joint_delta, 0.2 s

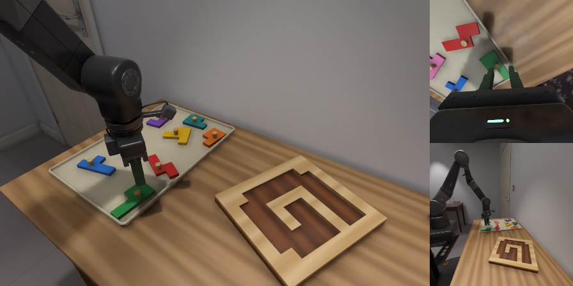R joints -4 42 106 -1 33 43, 462 -40 99, -1 -1 -100, -63 -77 1, 32. Torso joints 478. Base. Camera 151 -397 513, 71 37 -60, 45 -89 -2

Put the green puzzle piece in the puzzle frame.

R473536497507464551500 B500500500
